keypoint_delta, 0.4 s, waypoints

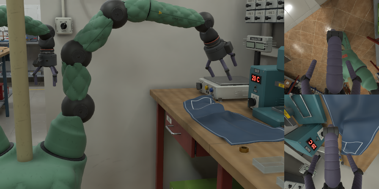R 345 206 1396, 46 85 26, -73 53 -43, 102. L -441 295 1622, 0 100 0, 98 0 18, 102. Camera 1269, 0 21 98, 100 -1 0

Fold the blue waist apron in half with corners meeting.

R455480689519499458500499497 L500500500500500500500500500
